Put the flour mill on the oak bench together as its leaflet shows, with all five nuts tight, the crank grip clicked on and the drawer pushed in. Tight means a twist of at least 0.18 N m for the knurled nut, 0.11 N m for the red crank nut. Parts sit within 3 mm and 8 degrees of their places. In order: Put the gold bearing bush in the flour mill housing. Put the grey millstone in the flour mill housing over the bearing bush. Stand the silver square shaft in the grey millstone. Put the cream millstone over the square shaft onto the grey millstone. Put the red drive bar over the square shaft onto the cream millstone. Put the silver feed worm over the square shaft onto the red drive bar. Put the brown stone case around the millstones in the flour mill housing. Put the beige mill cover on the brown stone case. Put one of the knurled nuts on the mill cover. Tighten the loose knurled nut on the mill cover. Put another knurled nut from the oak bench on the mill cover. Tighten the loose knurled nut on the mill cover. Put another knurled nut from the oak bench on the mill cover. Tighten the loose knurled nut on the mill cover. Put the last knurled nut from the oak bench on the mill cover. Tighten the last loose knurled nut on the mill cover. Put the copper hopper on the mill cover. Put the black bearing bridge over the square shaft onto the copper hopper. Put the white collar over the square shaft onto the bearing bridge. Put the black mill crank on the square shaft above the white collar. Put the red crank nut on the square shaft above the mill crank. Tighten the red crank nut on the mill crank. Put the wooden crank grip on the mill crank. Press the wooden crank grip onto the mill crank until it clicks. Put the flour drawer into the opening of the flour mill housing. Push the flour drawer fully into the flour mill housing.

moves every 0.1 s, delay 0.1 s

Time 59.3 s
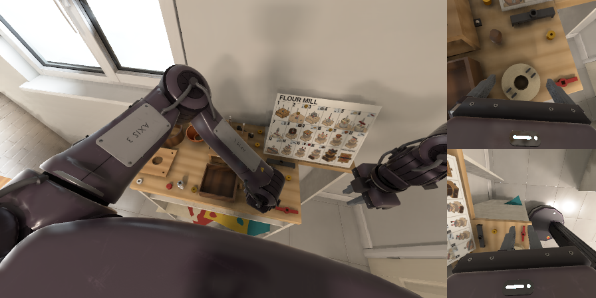C556 R601629294500600500496500400026e631541230 L541664311524588540585500447110e480552319 E512556

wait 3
L499504499
L498511499e496514502
L498517499500499499500e493522502
L498520499e492525501
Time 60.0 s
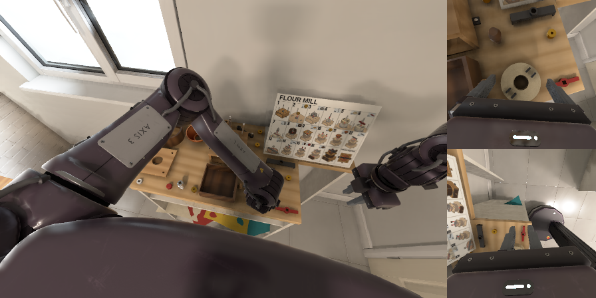C556 R601629294500600500496500400026e631541230 L541666311524588540585500447110e479554319 E512556

L499518500e491525500
L499515499e491523499
L499510499e492518499
L498505499e494510500
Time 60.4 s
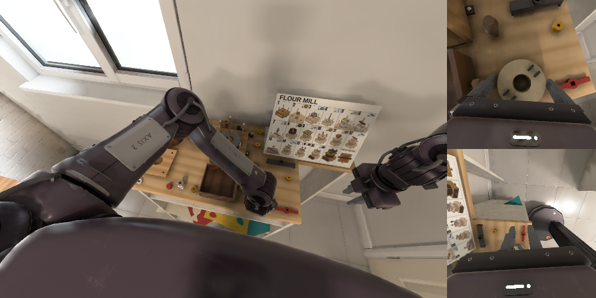C556 R601629294500600500496500400026e631541230 L541675311524588540586500448110e474567319 E512556

L499502499e497505500
L499500499500500500500
hold
L499499499500500500481
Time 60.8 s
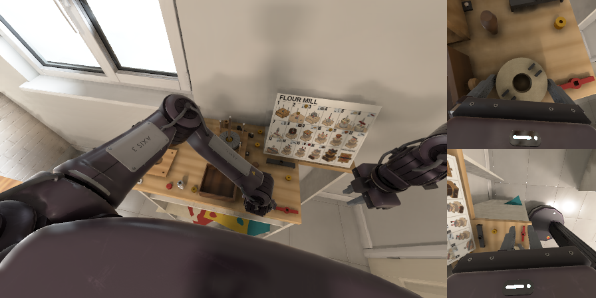C556 R601629294500600500496500400026e631541230 L541676311524588540586500448110e474568319 E512556

hold
hold
hold
hold
hold
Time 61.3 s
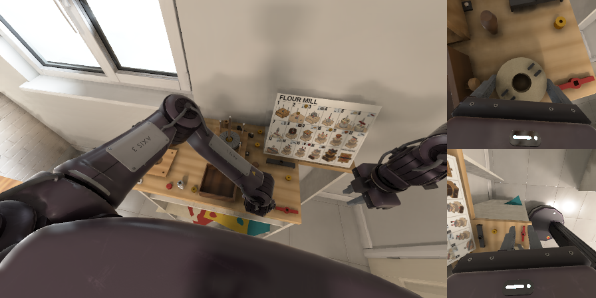C556 R601629294500600500496500400026e631541230 L541676311524588540585500448102e474568319 E512556

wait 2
L499493500
L499485500
L499473500
L497461499500501500500
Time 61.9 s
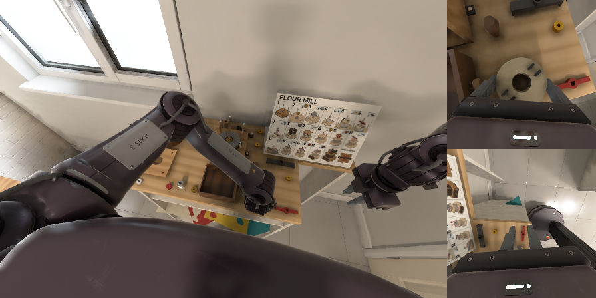C556 R601629293500600500496500400026e631541230 L540672311524588540586500448102e473567320 E512556

L494454500500503500500
L491451502500505500500
L486451504500506500500e478465509
Re501501502 L481453507500507500500e472464508
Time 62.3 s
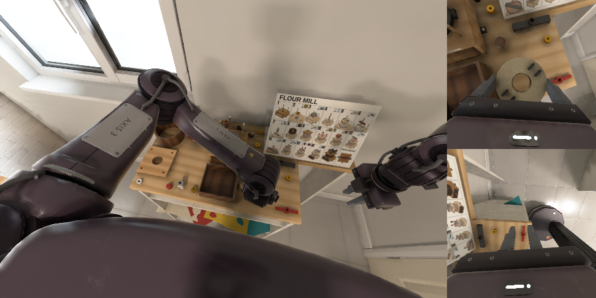C556 R600629293500600500496500400026e631541230 L538652312526589538583500444102e467556324 E512556

L477456510500507500500
L473459513500508500500
L472463518500508500500
L474465524500508500500
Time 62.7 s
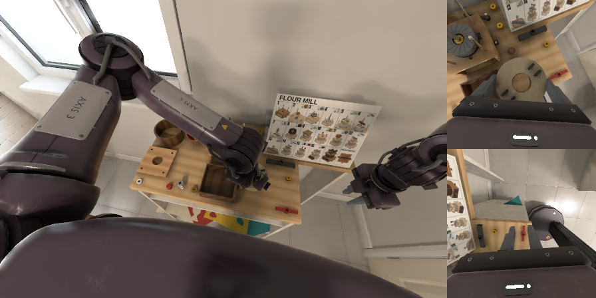C556 R601629293500600500496500400026e631541230 L527634317530589534575500434102e450542326 E512556

L478468530500508500500
L481470535501509500500
L484472538501509500500
L486474540500508499500e470490487
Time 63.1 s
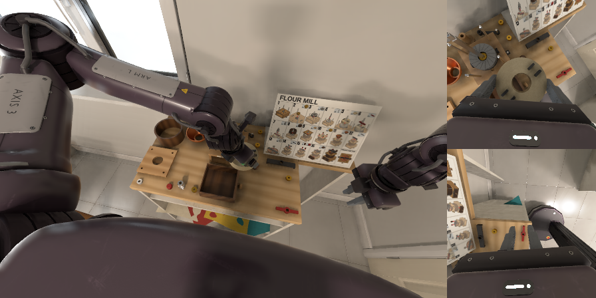C556 R601629293500600500496500400026e632542230 L519621331534589530566500425102e428534322 E512556

L488476541500507499500
L489477542501507499500
L489478543502507499500
L489480543501506499500
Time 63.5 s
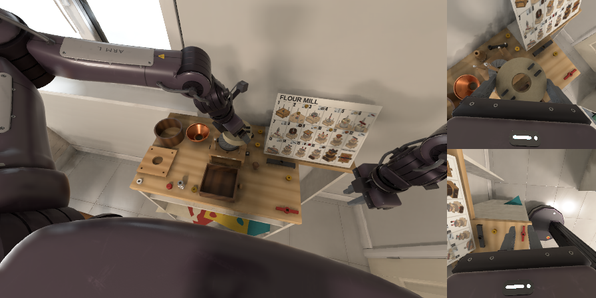C556 R601629293500600500496500400026e632542229 L514611350538589526556500417102e417530317 E512556

L489484541501505500500
L490489538501505500500
L493500528
L495510517501501499500
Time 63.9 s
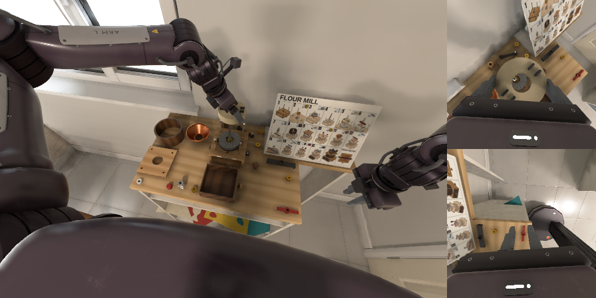C556 R601629293500600500496500400026e632542229 L510606368541588523549500413102e416529317 E512556

L497511506
L497507500e504501502
L498503498
L499499498
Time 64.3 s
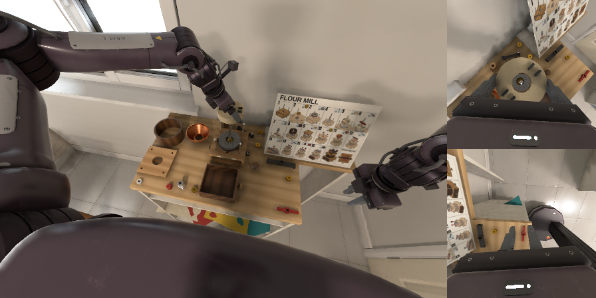C556 R601629293500600500496500400026e632542229 L509611371541588523549500413102e417531317 E512556

L499498499500501500500
L499498499
hold
hold
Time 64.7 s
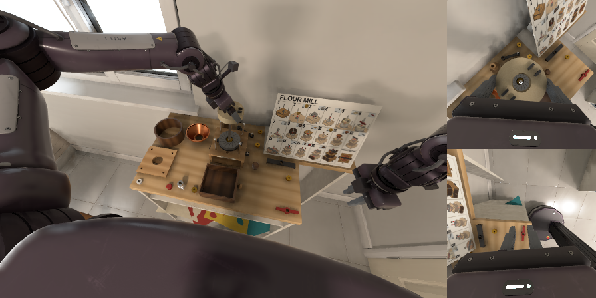C556 R601629293500600500496500400026e632542229 L509611371541588523548500412102e417531318 E512556

hold
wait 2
L498503498
L498510498
L498519498
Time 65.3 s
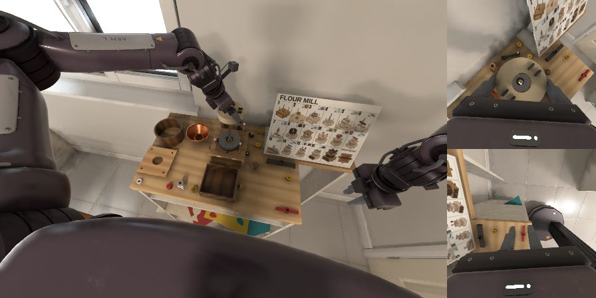C556 R601629293500600500496500400026e632542229 L509612371541588523548500412102e417532318 E512556

L498525499
L499527499
L499527498
L499528498
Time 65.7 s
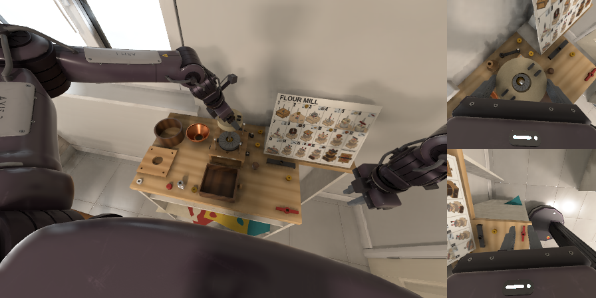C556 R601629293500600500496500400026e632542229 L509623371541588523548500412102e418537319 E512556

L498528498
L498527498
L499527499
L499527499
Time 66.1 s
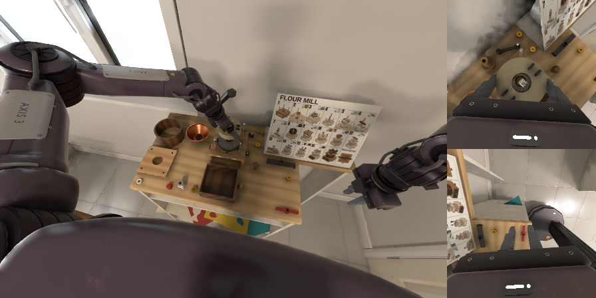C556 R601629293500600500496500400026e632542229 L509636371541588523548500412102e420543321 E512556

Re500498503 L499524498e509512504
L499518498e508507503
L498513499
L498508499
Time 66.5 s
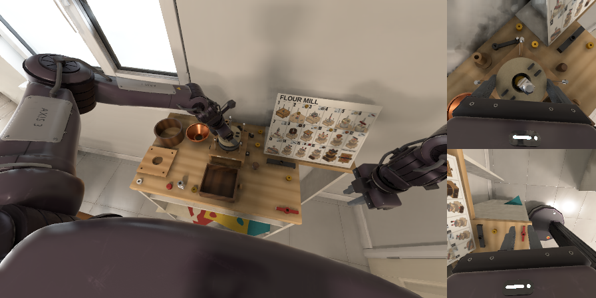C556 R601629293500600500496500400026e632541229 L509649371541588523548500412102e423549322 E512556

L498504498
L499501499
hold
hold
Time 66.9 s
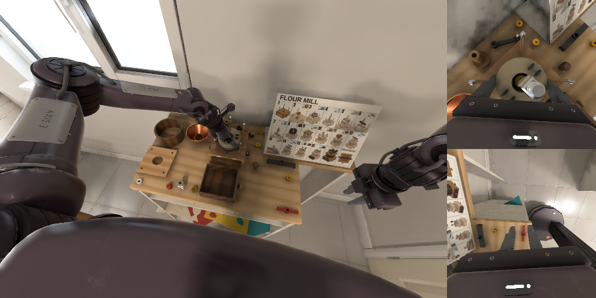C556 R601629293500600500496500400026e632541229 L509651371541588523548500412102e424550323 E512556

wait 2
L500497499
L501496499500500501500
L501497499
L499499499
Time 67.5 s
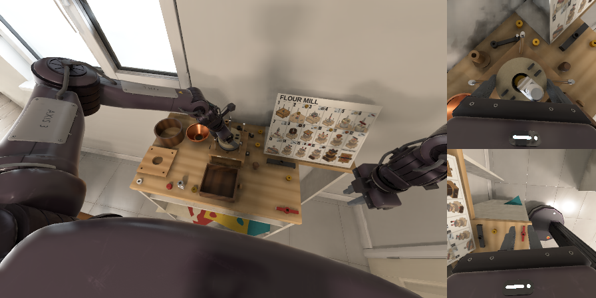C556 R601629293500600500496500400026e632541229 L509650371540589522548500412102e425550323 E512556

L498500498
hold
hold
hold
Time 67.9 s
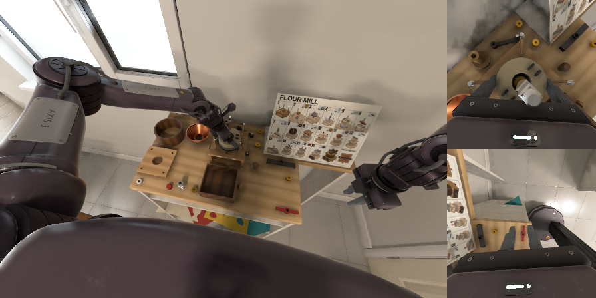C556 R601629293500600500496500400026e632541229 L509651371541589523548500412102e424550323 E512556

hold
L499500499500500500514
hold
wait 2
L499496499
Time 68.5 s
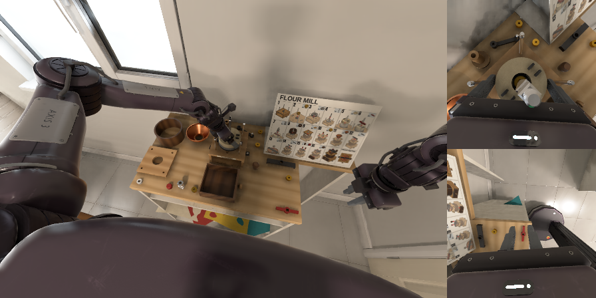C556 R601629293500600500496500400026e632541230 L509651371541589522548500412110e424550323 E512556

L499490499
L499481499
L498473499
L499464499
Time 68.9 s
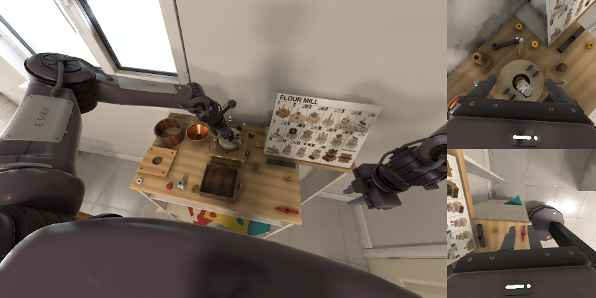C556 R601629293500600500496500400026e632541229 L509645371541589523548500412110e423548322 E512556

L499456499
L499450499
L499448499
L500448498
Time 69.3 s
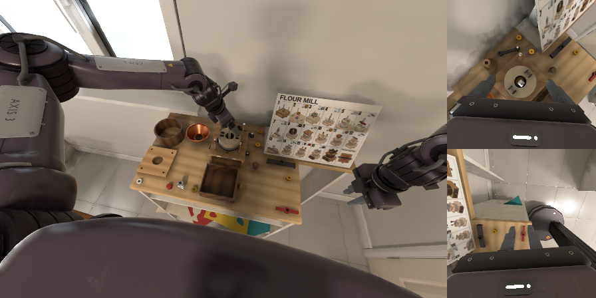C556 R601629293500600500496500400026e632541229 L509622371541588523548500412110e418537320 E512556

L502449496e501476495
L509462486500502501500e506479497
L521485471500505501500e512490502
L529507462499507501500e517501507
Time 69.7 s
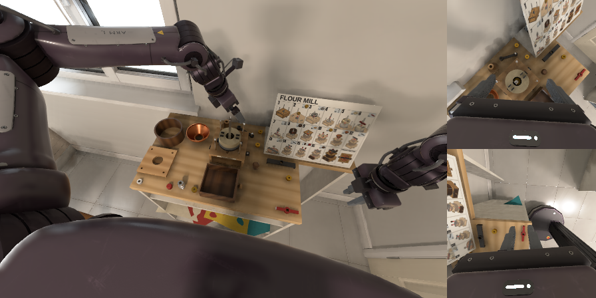C556 R601629293500600500496500400026e632541230 L513607367541589522546501411110e419529318 E512556

L529520462499508500500e519507509
L528526463500509500460
L526528464500510500460
L526528464499510500460
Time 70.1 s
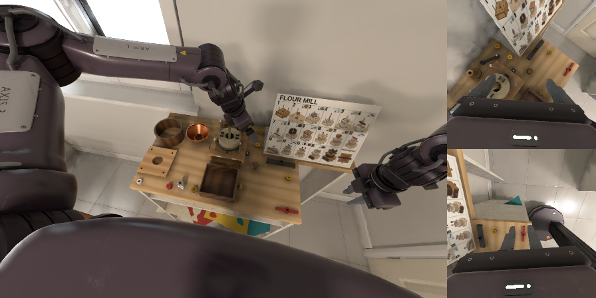C556 R601629293500600500495500400026e632541230 L526616350542589516534500406110e426531321 E512556

L526528464500510499500
L526528463500511499460
L526528463500511499460
L527527464500511499500
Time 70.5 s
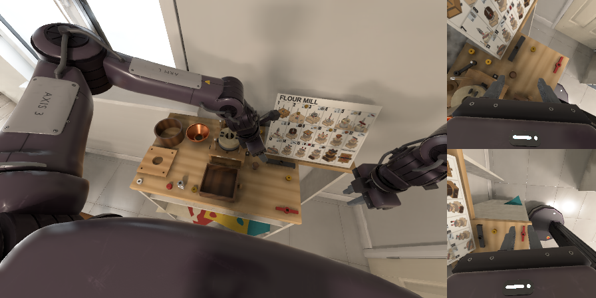C556 R601629293500600500496500400026e632541230 L538629335545589508519500402064e436538325 E512556

L526527464500511499500
L526527464500510499500e533516501
Re500497502 L526528464500510498500
L526527464500510498500
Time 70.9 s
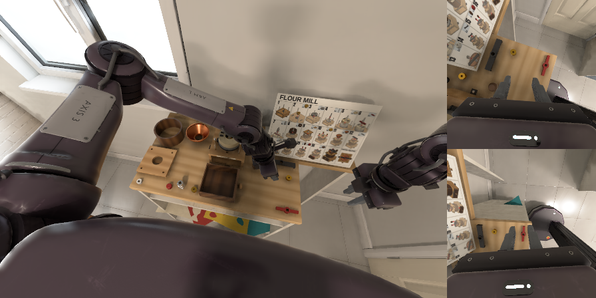C556 R601629293500600500495500400026e632541230 L551641319546589501502499400046e450545326 E512556

L526527464500510498500
L525528465500509498500
L523528467500507498500
L520525472500506498500
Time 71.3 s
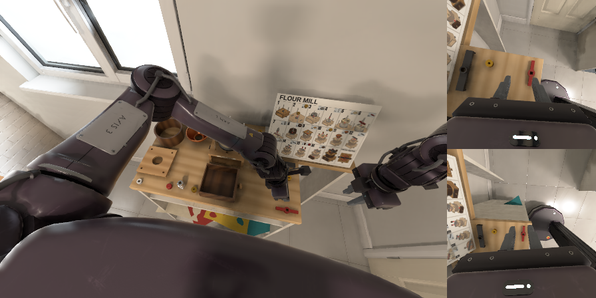C556 R601629293500600500495500400026e631541230 L564656302548587493486499401046e467557323 E512556

L515521479500504498500
L509516485500503499500
L504511491
L501506497
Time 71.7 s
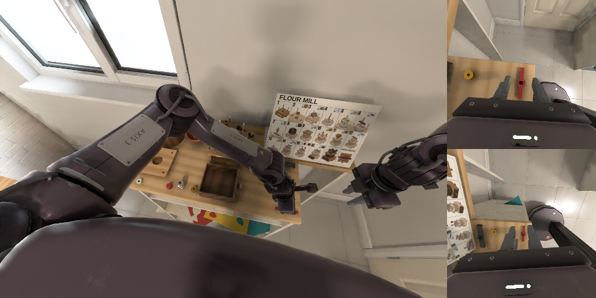C556 R600629294500600500495500400026e631541230 L569664295549587490482500402046e473563321 E512556

L499502499
hold
hold
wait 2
L499504499
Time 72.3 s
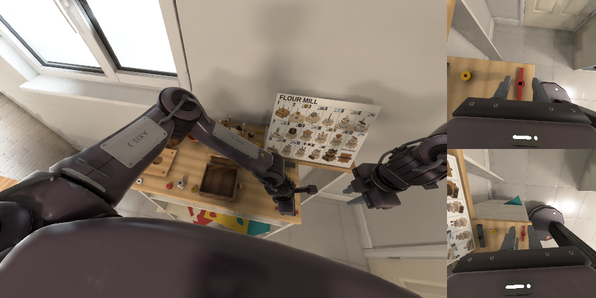C556 R601629294500600500496500400026e631541230 L570665295549587490482500402046e474564320 E512556

L499511500
L498517500501501500500
L498520499
L499519499e501517494
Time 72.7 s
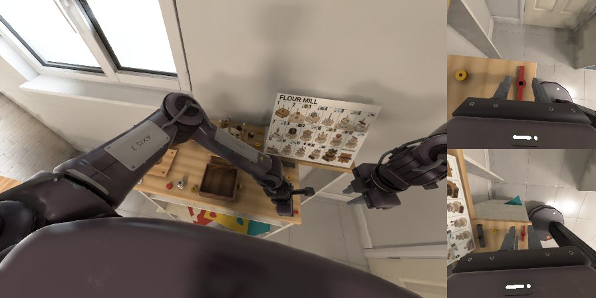C556 R601629294500600500496500400026e631541230 L569671295549587491481500402046e475567319 E512556

L499515499500500499500e497520495
L498510499e497514496
L499505499
hold
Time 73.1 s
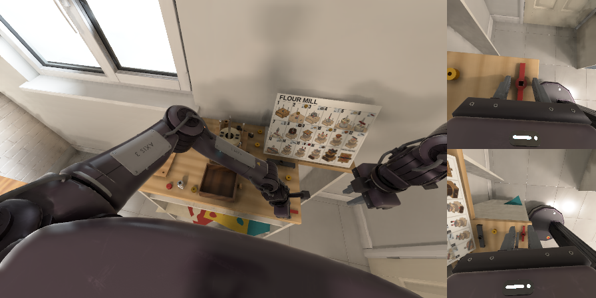C556 R600629294500600500496500400026e631541230 L569677295549586491481500402046e474574317 E512556

hold
L499499499500500500467
hold
L498499499
hold
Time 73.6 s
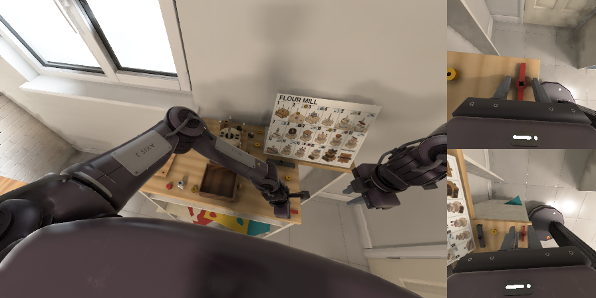C556 R601629294500600500495500400026e631541230 L569678295549587491481500402046e474575317 E512556

hold
hold
hold
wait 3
L499493500
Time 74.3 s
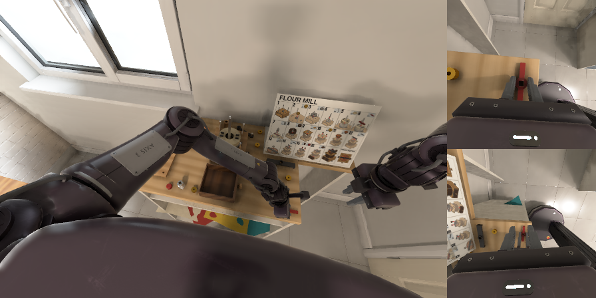C556 R601629294500600500496500400026e631541230 L569678295549587491481500402025e474575317 E512556

L497485502
L491477510
L483470519
L477467526
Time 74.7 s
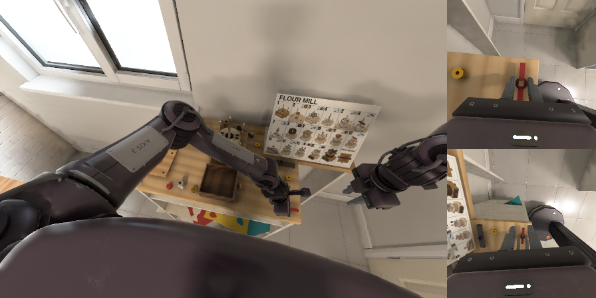C556 R600629294500600500496500400026e631541230 L568672297549587491481501402025e471571319 E512556

L474467530
L474468532
L474469532
L473469532
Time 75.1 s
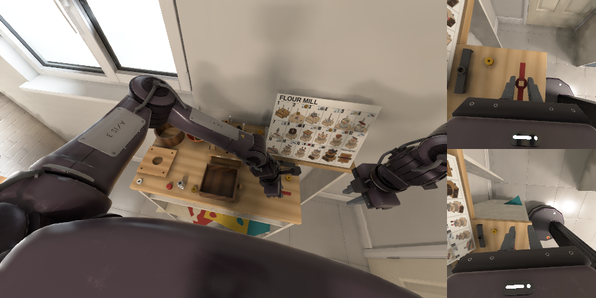C556 R601629293500600500496500400026e631541230 L557658310549586491481500402025e458559325 E512556

L473469532
L473469532
L473469533
L473469533
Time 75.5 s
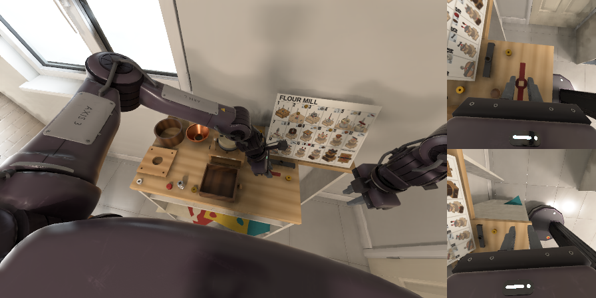C556 R601629293500600500496500400026e631541230 L546644325549587491481500402025e444548326 E512556

L473469532
L473469532
L473469532
L473469532
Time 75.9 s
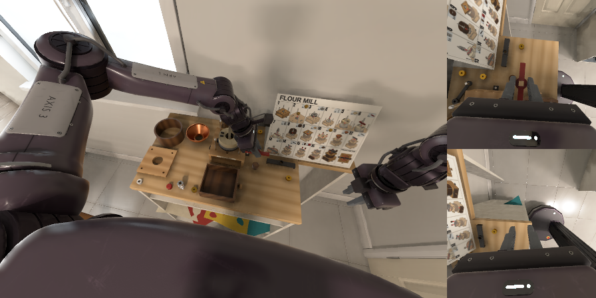C556 R601629293500600500496500400026e632541230 L534630340549586491481500402025e433540324 E512556

L472469533
L472470532
L473471532
L473474532e499484495
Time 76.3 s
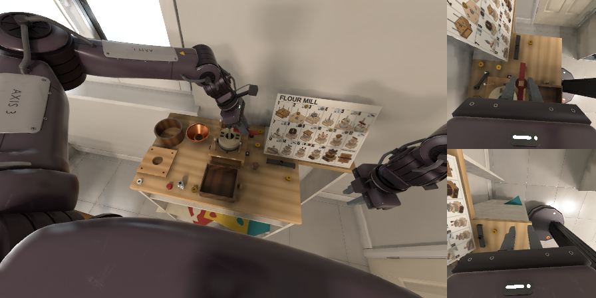C556 R601629293500600500496500400026e632541230 L522617355549586491481500402025e426533321 E512556

L474479531e502488497
L479492525
L485505516
L492510507
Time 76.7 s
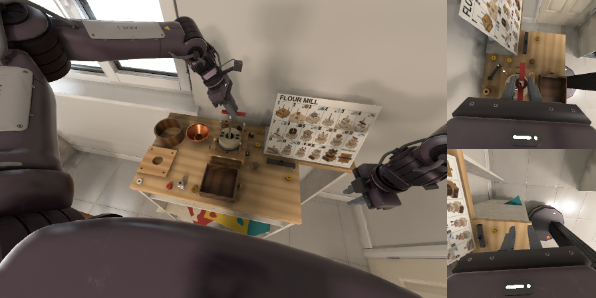C556 R601629293500600500496500400026e632541230 L511608368549586490481500402025e424528320 E512556

L497509502
L499505499
hold
hold
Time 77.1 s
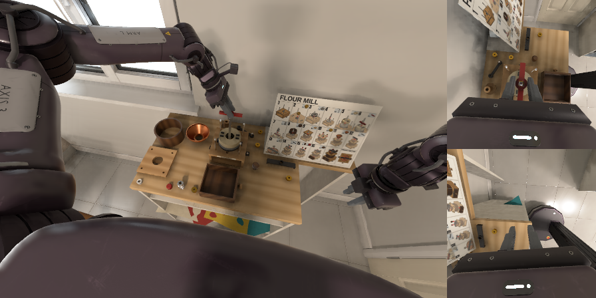C556 R601629293500600500496500400026e632541229 L510612370549587490481500402025e425530320 E512556

hold
hold
hold
L499503498
L498507498
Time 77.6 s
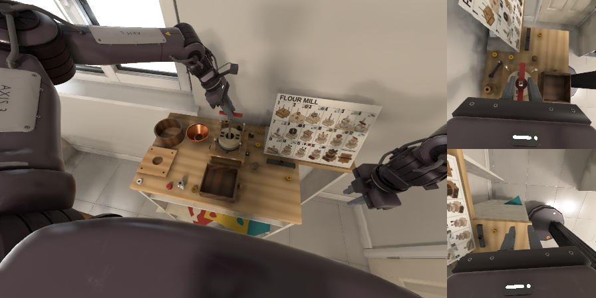C556 R601629293500600500496500400026e632541229 L510613370549587491481500402025e425530320 E512556

L498509499
L498508499
L498508498
L499508499
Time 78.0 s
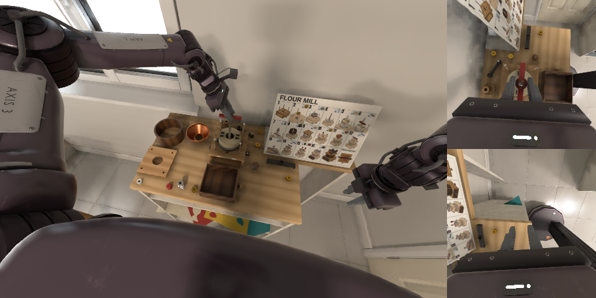C556 R601629293500600500496500400026e632541229 L510617370549587491481500402025e425532321 E512556

L499507499
L499507499
L498506499
L498504499
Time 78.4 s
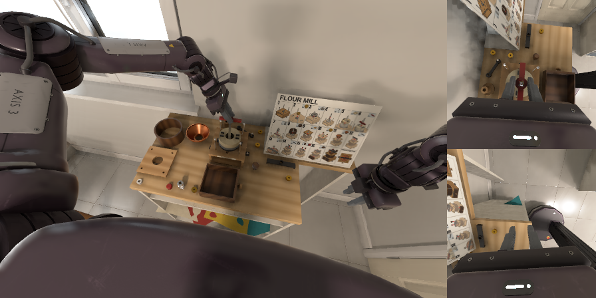C556 R601629293500600500496500400026e632541229 L510620370549587490481500402025e426533321 E512556

hold
L499500498
hold
hold
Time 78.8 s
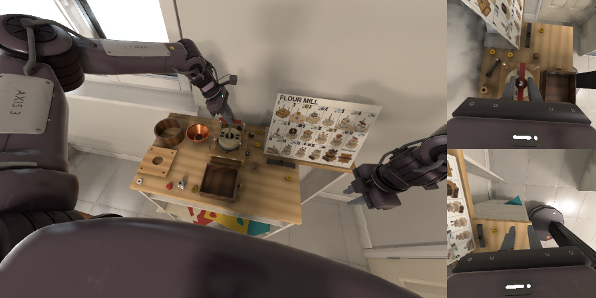C556 R601629293500600500496500400026e632541229 L510621370549587491481500402025e426534322 E512556

hold
L499505499
L499513499
L499521499
L500526499500501500500
